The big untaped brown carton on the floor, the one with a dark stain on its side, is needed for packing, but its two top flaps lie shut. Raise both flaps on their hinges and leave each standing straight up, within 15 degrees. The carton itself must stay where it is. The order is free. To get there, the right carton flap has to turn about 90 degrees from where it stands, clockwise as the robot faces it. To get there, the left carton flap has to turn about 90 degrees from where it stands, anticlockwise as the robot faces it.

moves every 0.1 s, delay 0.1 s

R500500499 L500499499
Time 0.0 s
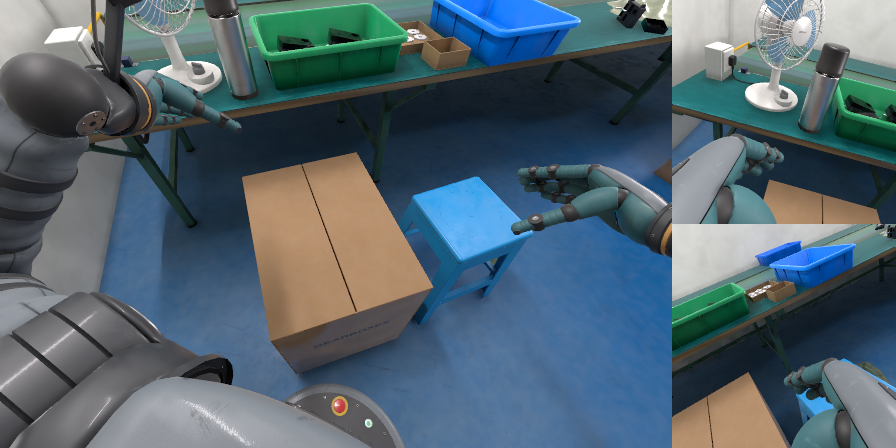C554 R569577320428560535546503589096t515488623i521606624m504606625r487607622l472604602e600586225 L452563353552568552571499430096t515512623i521394624m504394625r487393622l472396602e402574282

Rt507504501i500503499m500501500
Rt537526501i501509496m500509499r500504499
Rt558557487i503525486m500522495r499513495l497504497
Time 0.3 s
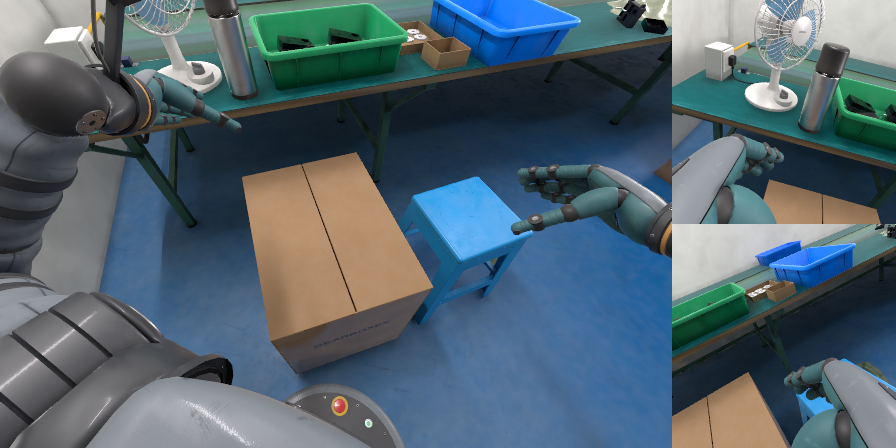C554 R569577320428560535546503589096t516489623i521606624m504606625r487607622l472604602e600586225 L452563353552568552571499430096t515512623i521394624m504394625r487393622l472396602e402574282

Rt552583467i505531479m500539482r497528485l494509493
Rt513590453i505531475m500536479r495531480l490516486
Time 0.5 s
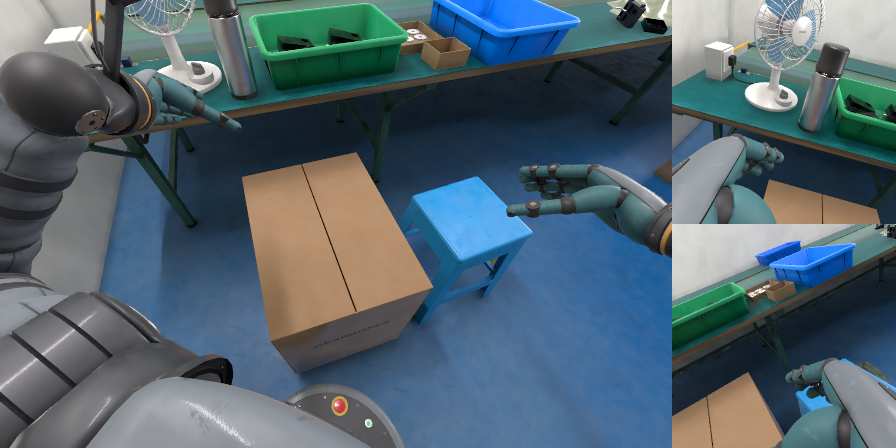C554 R569577320428560535546503589083t562523620i523621617m504621623r487615619l471605602e600586225 L452563353552568552571499430096t515512623i521394624m504394625r487393622l472396602e402574282

Rt487564463m501520487l491516485
Rt479533481i501503496m501507493r498509492l494508492
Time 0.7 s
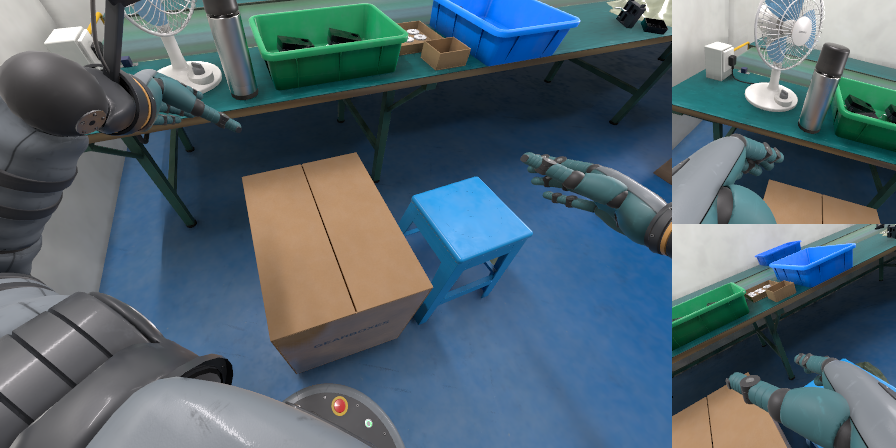C554 R569577320428560535546503589057t581568595i526637605m504643611r485632609l467611598e600586225 L452563353552568552571499430096t515512623i521394624m504394625r487393622l472396602e402574282

Rt487510496i500499501m500499501r500503497l497503497
Rt494498506i501490510m500476515r501489509l499499500
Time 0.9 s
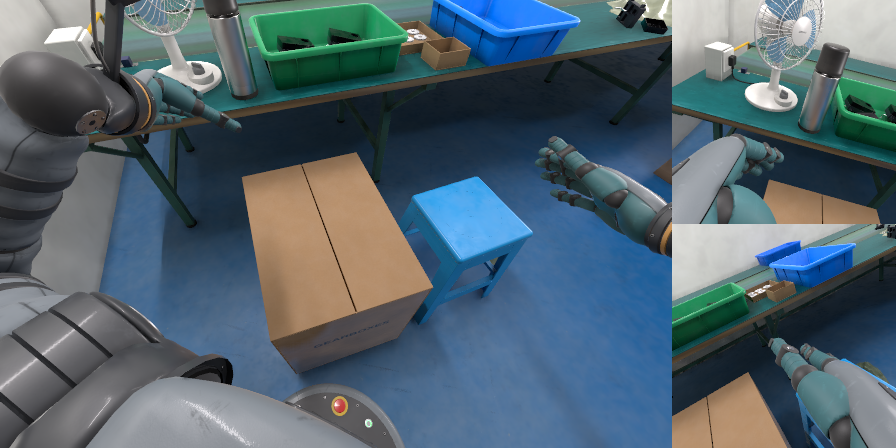C554 R569577320428560535546503589032t564599577i527643598m504649606r483641601l462618591e600586225 L452563353552568552571499430096t515512623i521394624m504394625r487393622l472396602e402574282

Rt491490513i502482514m500419514r503441520l502475513
Rt483483516i503476516m501395474r506401493l511433505
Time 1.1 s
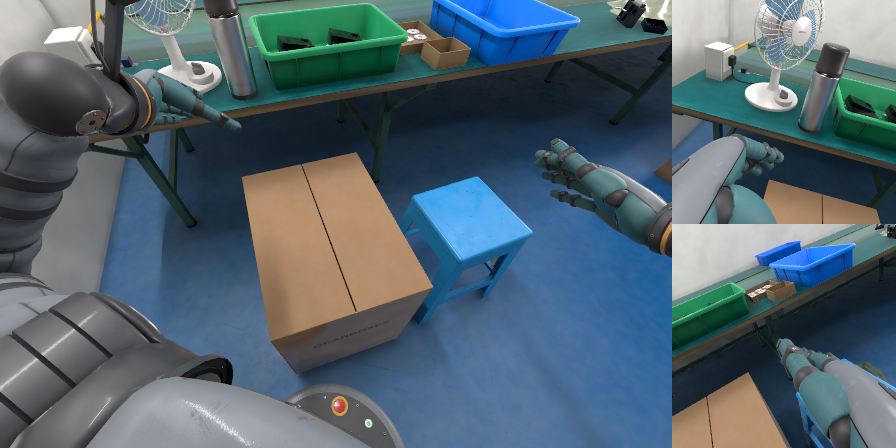C554 R569577320428560535546503589026t559600578i526638603m504645610r483640602l461618592e600586225 L452563353552568552571499430096t515512623i521394624m504394625r487393622l472396602e402574282

Rt478482512i502482510m501419446r506411452l516422472
Rt481487506i501492504r504453439l513446453
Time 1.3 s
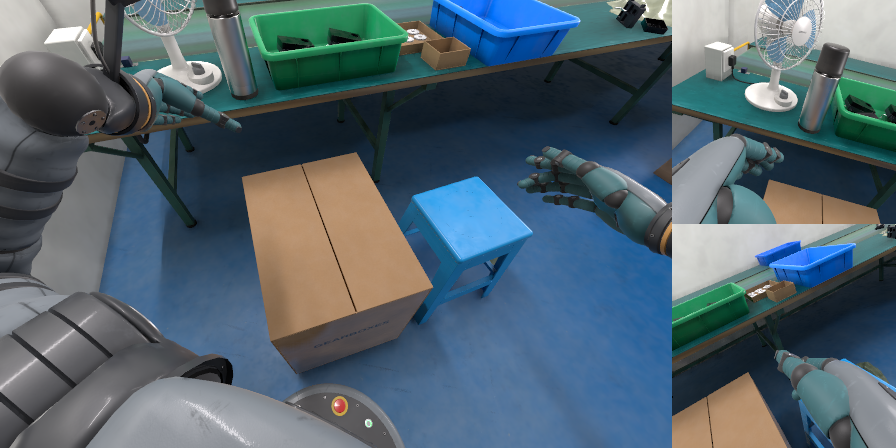C554 R569577320428560535546503589000t551592589i528621617m505573620r486585620l466590606e600586225 L452563353552568552571499430096t515512623i521394624m504394625r487393622l472396602e402574282

Rt491492503i500498500l507483459
Rt496497499i500501499m500500493l503500484
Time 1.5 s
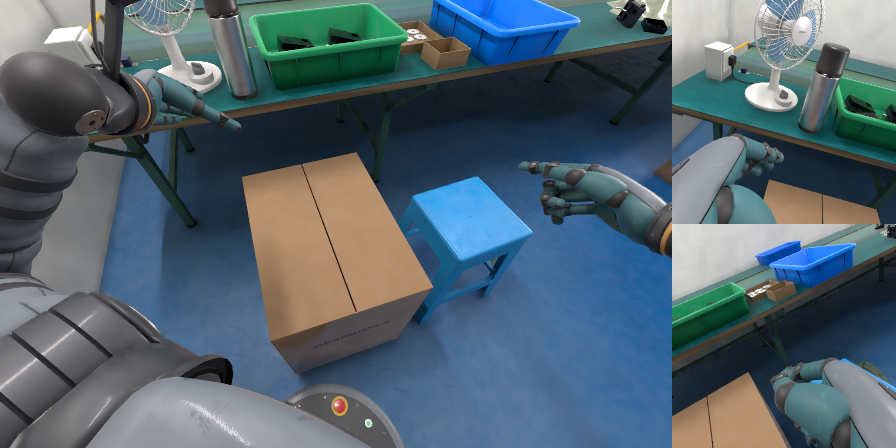C554 R569577320428560535546503589000t536582594i529610622m505540574r489537572l476537574e600586225 L452563353552568552571499430096t515512623i521394624m504394625r487393622l472396602e402574282

Rt500498500i500500499m500501494r500500497l501500494
R498506497502499499500t500499500i501503498l500501496
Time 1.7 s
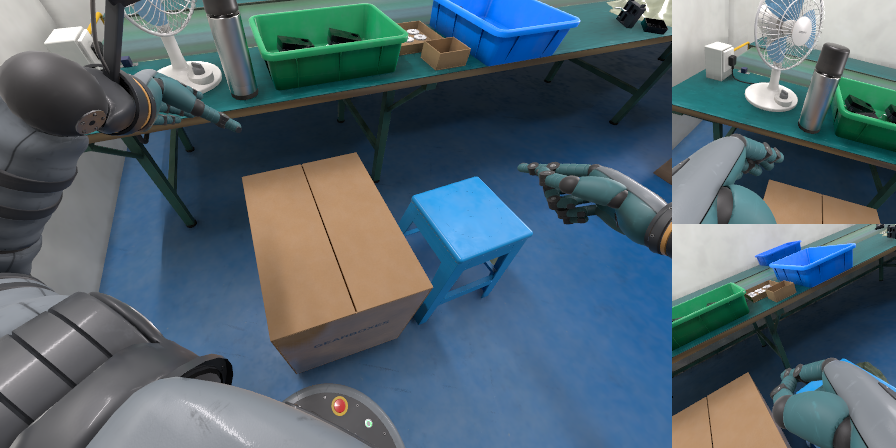C554 R569577320428560535546503589000t533579595i528608623m505540568r490538560l478536558e600586225 L452563353552568552571499430096t515512623i521394624m504394625r487393622l472396602e402574282

R494517493504498497500t500499500i501503498m500500497r500500499l500501497
R490530489506498495500
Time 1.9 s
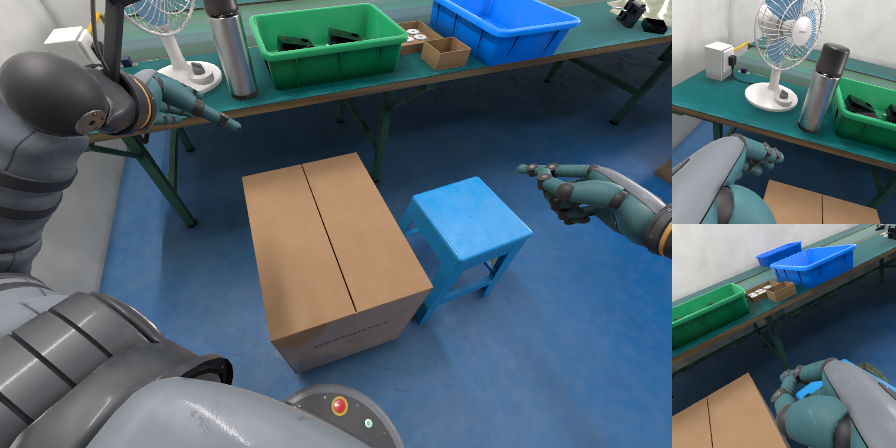C554 R569578319428560535545502589000t533578594i528606624m505541564r490537559l478536556e599587224 L452563353552568552572499430096t515512623i521394624m504394625r487393622l472396602e402574282

R486540487508498493500
R483545485509497493500i500504498
